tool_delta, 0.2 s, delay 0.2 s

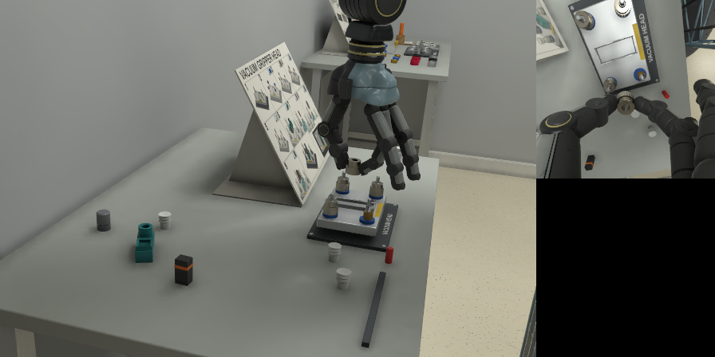R 168 341 1007, 0 100 0, 80 0 -60, 19, tips 0 -22 175, 30 98 175, 0 20 177, -30 98 175. Base. Camera 488, 2 35 93, 100 -5 0

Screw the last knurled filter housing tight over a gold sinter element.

R514532533499500494485t500524489i500500500m500464482r500500500 B500500500
